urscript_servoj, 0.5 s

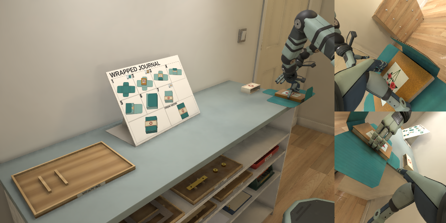R joints 126 35 6 89 -15 -38 -90, 513 -267 880, -1 0 -100, 29 96 0, 81, tips 14 -26 96, 22 119 83, 4 129 86, -15 122 81. L joints 126 -11 26 103 -19 -7 -61, 408 -97 876, 1 0 -100, -3 100 0, 81, tips 13 18 100, 18 -96 101, 4 -96 102, -10 -96 99. Torso joints 711. Base. Camera -174 1372 1397, 68 -61 -40, -67 -75 0
servoj([2.1929, 0.6180, 0.0970, 1.5580, -0.2646, -0.6548, -1.5684]) # right
rq_move(0) # right
set_thumb([0.014, -0.026, 0.096]) # right
set_index([0.022, 0.119, 0.083]) # right
set_middle([0.004, 0.129, 0.086]) # right
set_ring([-0.015, 0.122, 0.081]) # right
servoj([2.2029, -0.1964, 0.4616, 1.7894, -0.3254, -0.1212, -1.0629]) # left
rq_move(0) # left
set_thumb([0.013, 0.018, 0.100]) # left
set_index([0.018, -0.096, 0.101]) # left
set_middle([0.004, -0.096, 0.102]) # left
set_ring([-0.010, -0.096, 0.099]) # left
set_torso([0.711])
set_base([0.000, 0.000, 0.0000])

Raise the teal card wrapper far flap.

servoj([2.0170, 0.5754, 0.1705, 1.4791, -0.2933, -0.5627, -1.5463]) # right
set_thumb([0.015, -0.026, 0.095]) # right
set_index([0.023, 0.120, 0.081]) # right
set_middle([0.004, 0.128, 0.086]) # right
set_ring([-0.015, 0.122, 0.082]) # right
servoj([2.1984, -0.1974, 0.4599, 1.7882, -0.3250, -0.1196, -1.0650]) # left
set_thumb([0.013, -0.005, 0.105]) # left
set_index([0.018, -0.084, 0.105]) # left
set_middle([0.003, -0.090, 0.103]) # left
set_ring([-0.010, -0.093, 0.100]) # left
